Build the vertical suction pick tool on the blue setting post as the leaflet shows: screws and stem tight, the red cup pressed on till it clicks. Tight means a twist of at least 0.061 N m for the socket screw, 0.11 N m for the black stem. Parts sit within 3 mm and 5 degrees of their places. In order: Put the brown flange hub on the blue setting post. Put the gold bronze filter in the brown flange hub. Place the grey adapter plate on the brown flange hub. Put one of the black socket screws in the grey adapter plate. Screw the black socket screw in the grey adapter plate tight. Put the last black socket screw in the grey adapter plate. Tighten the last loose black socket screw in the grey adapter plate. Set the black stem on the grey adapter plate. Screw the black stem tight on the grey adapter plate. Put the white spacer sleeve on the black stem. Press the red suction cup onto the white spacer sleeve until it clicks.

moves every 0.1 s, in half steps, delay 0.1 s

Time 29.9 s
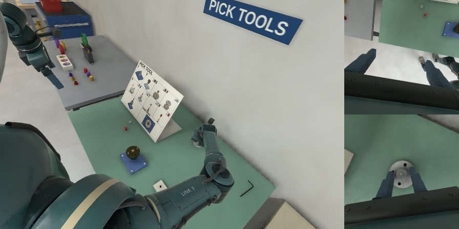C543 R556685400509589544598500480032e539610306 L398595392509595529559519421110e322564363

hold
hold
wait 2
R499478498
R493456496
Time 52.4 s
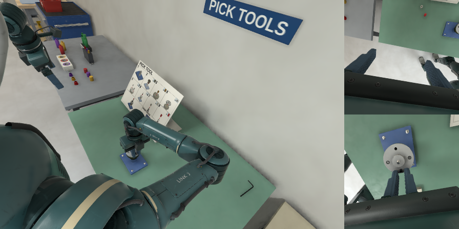C543 R475666359500600500562500579014e536600315 L398595392509595529559519421110e322564363

R502500501500478500500
R499500496500566500500
R497500495500612500500
R495500495500620500500
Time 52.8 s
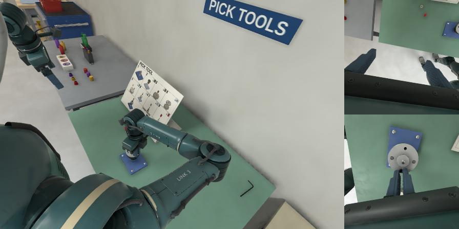C543 R475666359500600500564500577007e536601314 L398595392509595529559519421110e322564363

R493500498500622500500
R493500498500606500515
R498500501500524500507
R504500501500432500500
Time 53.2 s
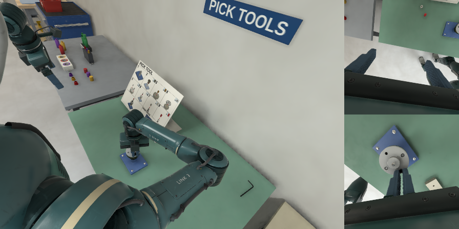C543 R474666358500600501599500511014e535604314 L398595392509595529559519421110e322564363

R507500502500388500500
R505502503500380500500
R503500505500376500500e502474508
R503500505500394500486
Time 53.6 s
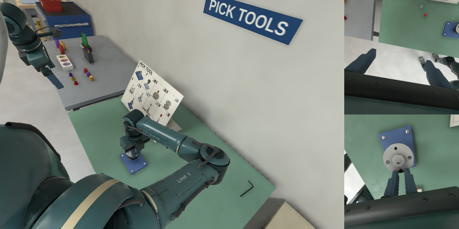C543 R475666359500600501570499571014e536601314 L398595392509595529559519421110e322564363

R501498502500478500500
R499500496498568501500
R497500495500614500500
R495500495500620500500
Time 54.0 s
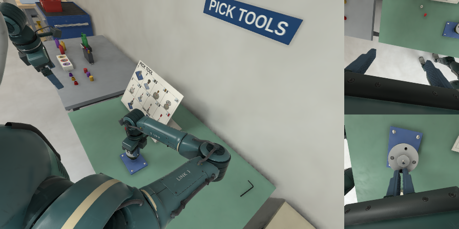C543 R475666359500600500555500583007e536600315 L397595392509595529559519421110e322564363

R493500498500620500500
R493500498500612500500
R496500499500572500500
hold
